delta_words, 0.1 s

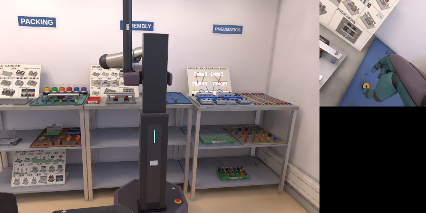R -97 372 1973, -1 100 0, -15 0 99, 28, tips 15 16 124, 15 75 126, 6 43 74, -10 40 66, -22 39 59. Base. Camera 472, 1 25 97, 100 -3 0

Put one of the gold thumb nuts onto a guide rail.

R right 28 down 28 away 10 tipaway 0 close 5t500504500i500496500m501500500r500500499l500500500 B500500500
